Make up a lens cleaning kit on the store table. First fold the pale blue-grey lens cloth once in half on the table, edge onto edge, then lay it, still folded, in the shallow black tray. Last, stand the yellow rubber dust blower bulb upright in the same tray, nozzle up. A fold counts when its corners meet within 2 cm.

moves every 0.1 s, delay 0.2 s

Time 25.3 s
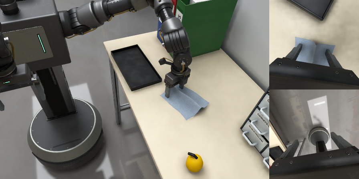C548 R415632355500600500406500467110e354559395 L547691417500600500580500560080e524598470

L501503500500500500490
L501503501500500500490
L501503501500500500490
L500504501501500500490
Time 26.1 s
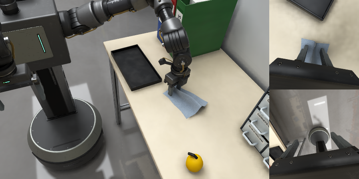C548 R415632355500600500406500467110e354559395 L547691417500600500580500560041e524598470

L501504502500499500490
L500504501501499500490
L500503501501500500490
L500503501500500500490
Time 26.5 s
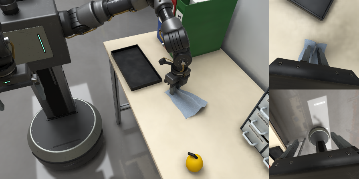C548 R415632355500600500406500467110e354559395 L547691417500600500579500561022e524598470

L501503501500500500493
L501504501500500500493
hold
L500503500
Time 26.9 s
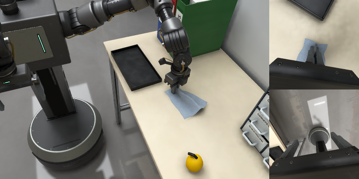C548 R415632356500600500406500467110e354559395 L547691417500600500579500561004e524598470

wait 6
L500504501
hold
L500503501
hold
hold
hold
L500504500
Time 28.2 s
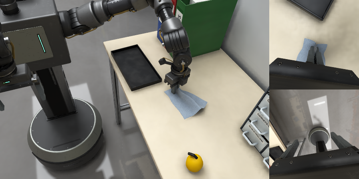C548 R415632355500600500406500467110e354559395 L547691417500600500580500561003e524598470

hold
L500503500
hold
hold
hold
hold
hold
L500504501
hold
L500503501
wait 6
L500504500
hold
L500503501
hold
hold
hold
L500502501500500501540
L500501500500500501540
L500497500501500500540
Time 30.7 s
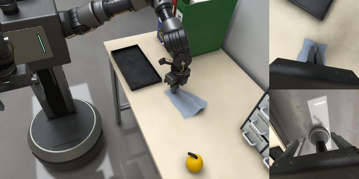C548 R415632355500600500406500467110e354559395 L547691417500600500580500561003e524598470

L500491500501500500540
L500476500500500500540
L502463498500500500540
L509459489500500500540
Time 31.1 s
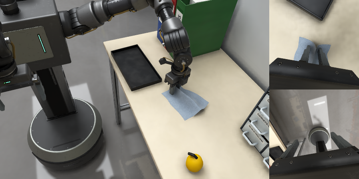C548 R415632355500600500406500467110e354559395 L548689417500600501580500561041e523596470

L517466478500500500540
L522481471
L521494472
L514500482
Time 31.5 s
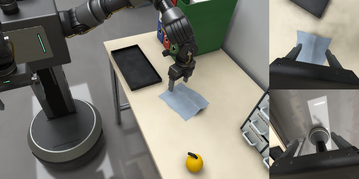C548 R415632356500600500406500467110e354559395 L550676414500600500579500561089e520591466

hold
hold
hold
hold
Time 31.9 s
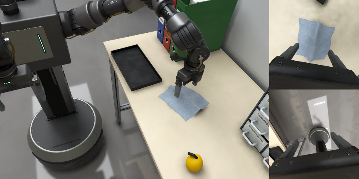C548 R415632355500600500406500467110e354559395 L556675406499600500580500561100e517591455

L500515499
L500530499
L500538500
L500532500
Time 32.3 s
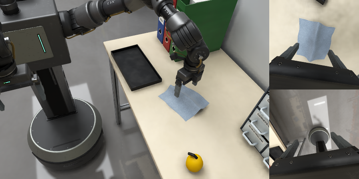C548 R415632355500600500406500467110e354559395 L556677406500600500580500561100e519593455

L499519500
L499508500
hold
hold
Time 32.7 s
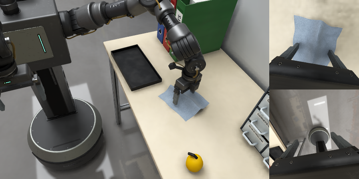C548 R415632355500600500406500467110e354559395 L556688406499600500580500561100e521598455

hold
L500500500500500500460
L500499501500500500460
L500499501500500500460
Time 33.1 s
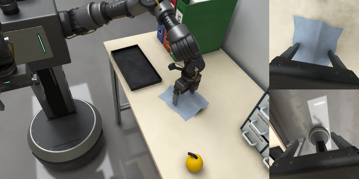C548 R415632355500600500406500467110e354559395 L556688406500600500579500561100e521598455

L500499500500500500460
L500500500500500500460
L499500500500500500460
L499500500500500500490
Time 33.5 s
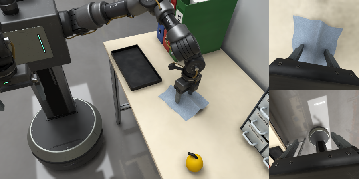C548 R415632355500600500406500467110e354559395 L556688406500600500579500561056e521598455

L500500500500500499490
L500500500500500499490
L500500500500500500490
L500499500500500500490
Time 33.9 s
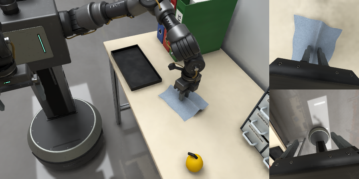C548 R415632355500600500406500467110e354559395 L556688406500600500579500561023e521598455

hold
L499499500500500500493
L499500500500500500493
L499500500500500500495
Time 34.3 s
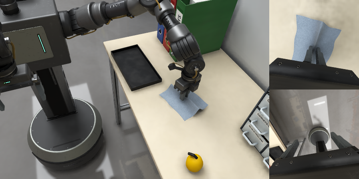C548 R415632355500600500406500467110e354559395 L556688406500600500579500561006e521598455

L500500500
hold
hold
hold
